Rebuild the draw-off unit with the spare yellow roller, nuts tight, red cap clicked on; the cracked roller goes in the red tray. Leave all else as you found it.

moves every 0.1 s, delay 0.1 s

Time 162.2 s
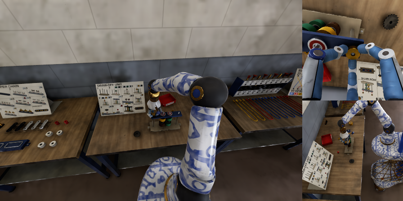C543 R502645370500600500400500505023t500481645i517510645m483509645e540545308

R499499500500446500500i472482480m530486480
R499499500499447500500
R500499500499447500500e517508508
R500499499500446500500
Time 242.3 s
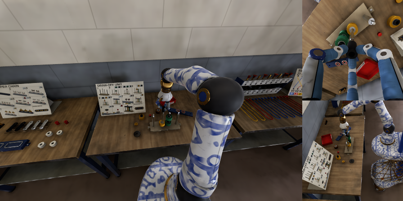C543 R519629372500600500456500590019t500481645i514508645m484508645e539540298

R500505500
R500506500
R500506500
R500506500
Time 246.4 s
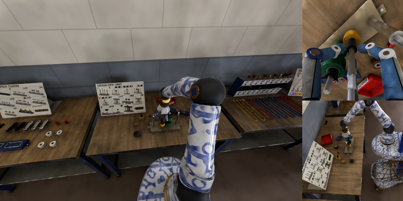C543 R520658373500600500456500590038t500471646i522512646m477513646e541547310

R500461500e500488481
R499456500500500500500i507504500e498488480
R498457500
R494460503
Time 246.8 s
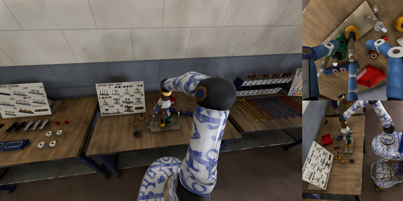C543 R519640373500600501456499590062t500461647i534519646m466520646e540542302

R486466506
R473480513
R462493518499501500500
R455503521
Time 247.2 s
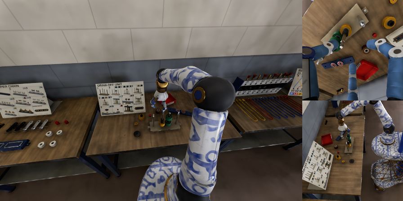C543 R509631377500600500456500590063t500460647i534520646m466520646e537543305

R453509522500502500500
R456519520
R459528519501501500500
R464535517501501501500
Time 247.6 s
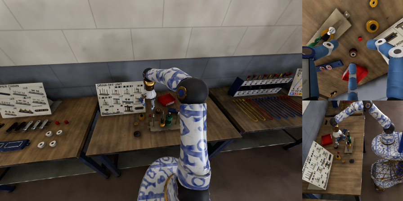C543 R490638386500600499458501591063t500460647i534520646m466520646e529553318

R468539515501501501500
R472538513501501500500
R476534511501501500500
R482525508
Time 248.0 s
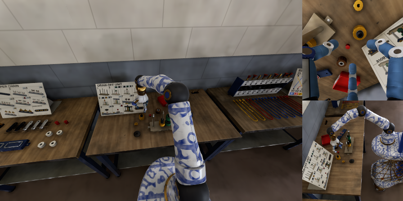C543 R478653391501600499460501592063t500460647i534520646m466520646e520564327

R489516506
R495508503
hold
hold
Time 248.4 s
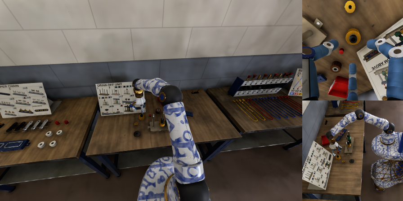C543 R475658393500600500460500592063t500460647i534520646m466520646e518567330

hold
R502505502
R503511504
R502521504
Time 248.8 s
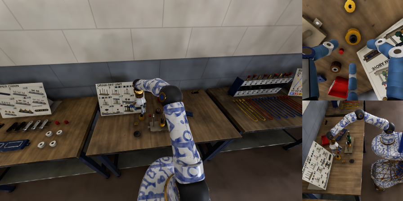C543 R476660394500600500460500592063t500460647i534520646m466520646e518568330

R501529502
R500533500
R500533500e501514509
R500531500
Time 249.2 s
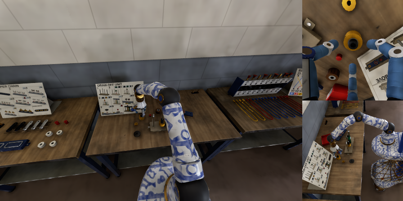C543 R476673394500600500460500592063t500460647i534520646m466520646e518574334

R500528500
R500521499
R500514499
R500507500
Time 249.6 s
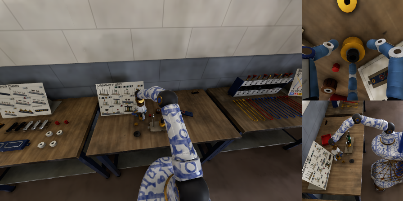C543 R476683394500600500460500592063t500460647i534520646m466520646e517579337

R500502500
hold
hold
Rt500503499i498499500m502499500
Rt500506499i496498500m504498500
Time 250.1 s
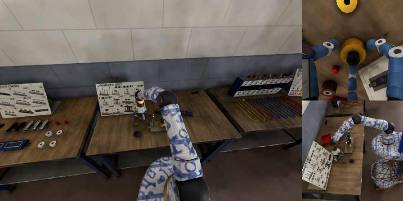C543 R476683394500600500460500592063t500461647i534520646m466520646e517579337

Rt500505500
Rt500504500i496498500m504498500
Rt500504500i496498500m504498500
Rt500504500i496498500m504498500
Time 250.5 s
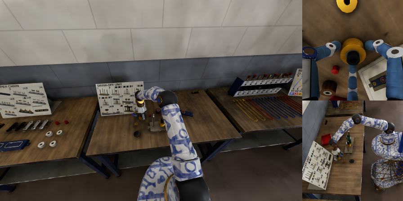C543 R476683394500600500460500592052t500467646i530517646m470517646e517579337

Rt500504500i496498500m504498500
Rt500504500i496498500m504498500
Rt500499500i496498500m504498500
Rt500502499i498498499m502498499
Rt500506498i494496498m506496498
Rt500510497i490494496m510494496
Ri489494496
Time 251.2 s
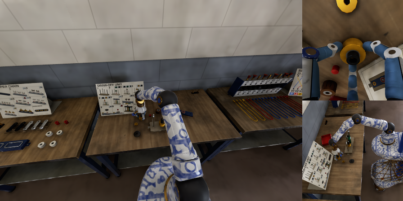C543 R476683394500600500460500592044t500470646i526515646m474515646e517579337

Rm510494496
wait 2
R500491500
R500480500
R500467500
R500458500
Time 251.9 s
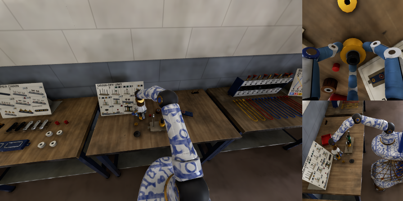C543 R476678394500600500460500591044t500470646i526515646m474515646e517575335

R501454499
R504454498
R511454495
R519454491
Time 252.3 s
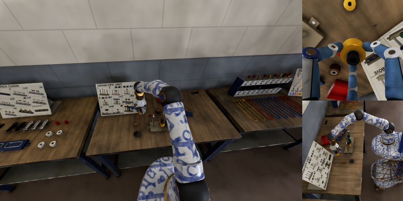C543 R477659394500600500460500591044t500470646i526515646m474515646e520566329

R525453487500499500500
R528455485
R532458484499499500500
R535463483499498500500
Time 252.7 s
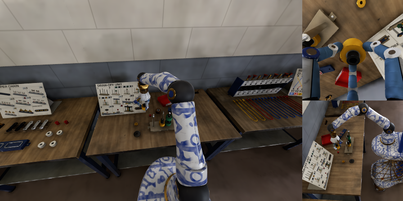C543 R487640388500600501459499591044t500470646i526515646m474515646e528553318

R541470480e523477471
R545479477
R546489477499499499500i491493497
R545497478
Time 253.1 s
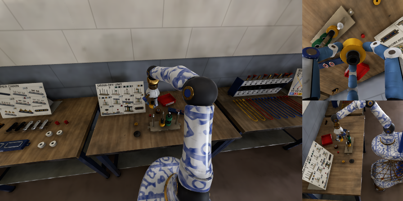C543 R505628380499600501457499590044t500470646i526515646m474515646e536543305

R537502482499499500500
R528506486
R517510492
R507512497
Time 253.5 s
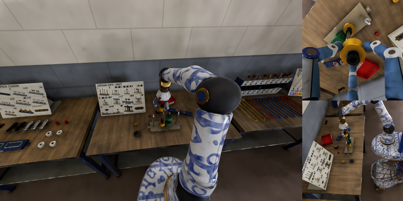C543 R519630373499600501456499590044t500470646i526515646m475515646e540540298

R501509500
hold
hold
hold
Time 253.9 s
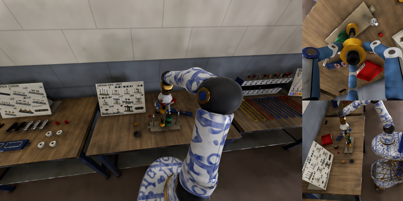C543 R520633373500600500456500590044t500470646i526515646m475515646e540540299

R500501500
R500503500
R500504500
R500505501
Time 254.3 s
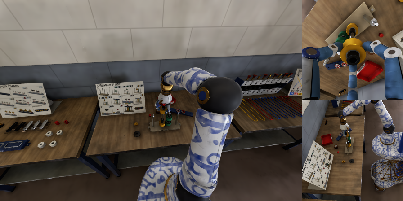C543 R520634373500600500456500590044t500470646i526515646m475515646e540541299

R500505500
R501505500
R501505500i490494496m508493497
R500506500
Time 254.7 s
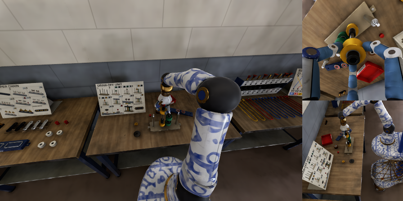C543 R520637373500600500456500590044t500470646i526515646m475515646e540541301

R500506500
R500505500
R500506500
R500505500
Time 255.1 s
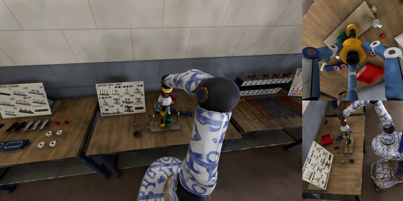C543 R520639373500600500456500590044t500470646i526515646m474514646e540542301

R500505500
R500506500
R500505500m510495497
R500505500
